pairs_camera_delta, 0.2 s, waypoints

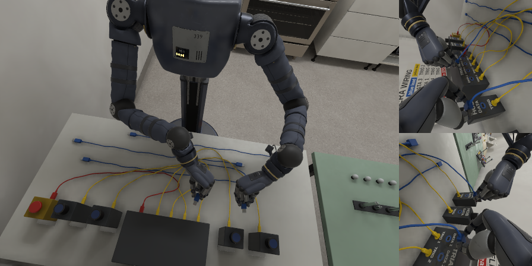R -5 214 654, -23 91 36, 96 26 -6, 4, tips 18 34 125, 16 60 126, 7 45 63, -10 43 56, -22 42 51. L 154 240 652, -7 93 35, 100 6 5, 3, tips 14 -35 124, 15 -61 125, 7 -45 63, -10 -42 56, -22 -42 51. Base. Camera 850, 7 -48 -87

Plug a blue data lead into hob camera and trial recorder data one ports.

R: position x=+8 y=+37 z=+28 rotation rx=+0.2 ry=-2.7 rz=-5.6 grip=-4 thumb thumb_x=+2 thumb_y=+23 thumb_z=-9 index index_x=+4 index_y=-20 index_z=-8 middle middle_x=+0 middle_y=+0 middle_z=+0 ring ring_x=-1 ring_y=+0 ring_z=+1 little little_x=+1 little_y=-1 little_z=+1 | L: position x=-19 y=+32 z=+27 rotation rx=-0.4 ry=+3.0 rz=+5.5 grip=-3 thumb thumb_x=+2 thumb_y=-18 thumb_z=-6 index index_x=+3 index_y=+19 index_z=-7 middle middle_x=+0 middle_y=+0 middle_z=+0 ring ring_x=-1 ring_y=+0 ring_z=+0 little little_x=+1 little_y=+1 little_z=+0 | base forward=+0 left=+0 turn_left=+0.0
